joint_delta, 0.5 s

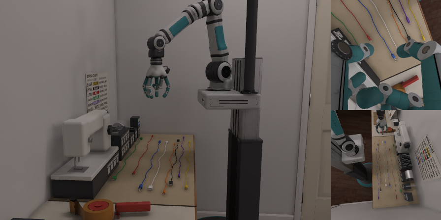R joints -31 3 123 0 54 -59, 408 214 411, 0 0 -100, 0 100 0, 52, tips 0 -41 148, 37 -12 147, -13 -17 94, -23 31 147, -40 -13 147. Torso joints 814. Base. Camera 384 1657 561, -1 -99 -15, -100 1 0

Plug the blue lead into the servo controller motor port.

R500500500500500500473t500545484i501500500m500500500r500500500l513504499 B500500500
